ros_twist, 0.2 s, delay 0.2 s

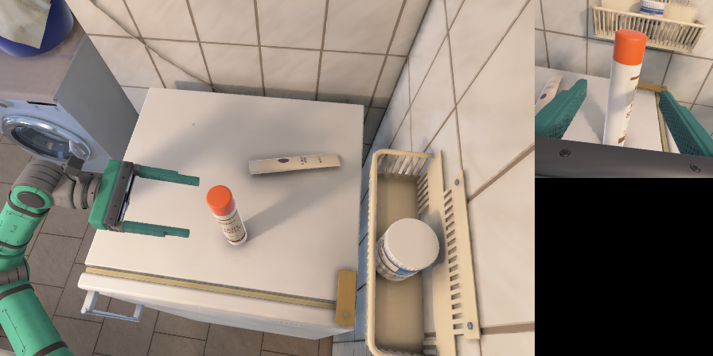R 486 -147 1425, 5 -97 -23, -100 -6 0, 97. Camera 268 -372 2056, 42 11 -90, 15 -99 -6

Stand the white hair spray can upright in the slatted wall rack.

twist: {linear: {x: 0.008, y: -0.136, z: -0.052}, angular: {x: 0.00, y: 0.00, z: 0.00}}
gripper: {position: 0.083}
